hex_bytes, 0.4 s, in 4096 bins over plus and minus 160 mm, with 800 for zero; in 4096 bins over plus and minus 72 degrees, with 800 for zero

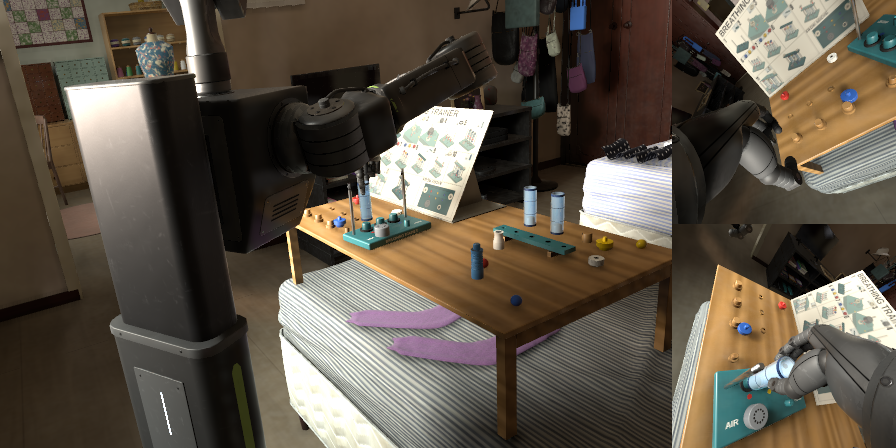R 30 348 1314, 0 100 0, 10 0 99, 21, tips 13 21 104, 20 55 106, 5 56 105, -9 36 47, -18 35 43. L -181 347 1480, 0 100 0, -79 0 -62, 24, tips 13 -14 90, 13 -64 91, 5 -37 62, -8 -34 56, -18 -33 50. Base. Camera 698, -3 31 95, 99 10 0

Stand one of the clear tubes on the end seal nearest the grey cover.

80B82082D80780D800EB2800800800800800800800800800800800800800800800800800800800800800B43800800800800800800800800800800800800800800800800800800
